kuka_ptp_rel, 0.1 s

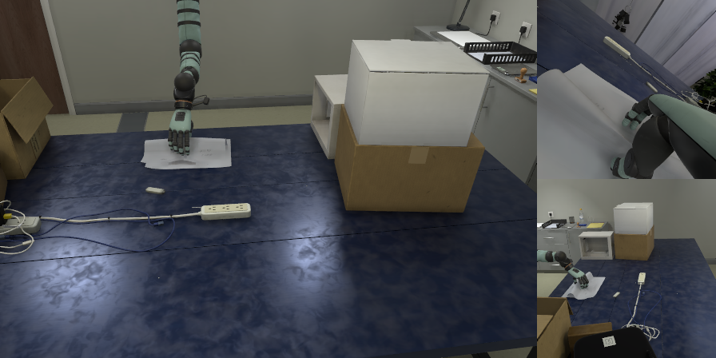R joints 7 19 74 11 -56 -1, 595 -89 249, 1 -1 -100, 96 -28 1, 53, tips 14 14 124, 24 81 125, 5 85 125, -13 77 122, -34 77 109. Torso joints 285. Base. Camera 2008 -141 1019, -81 21 -55, 24 97 2

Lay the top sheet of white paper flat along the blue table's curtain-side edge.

PTP_REL {A1 -0.15, A2 -0.28, A3 0.29, A4 0.16, A5 -0.02, A6 -0.02}
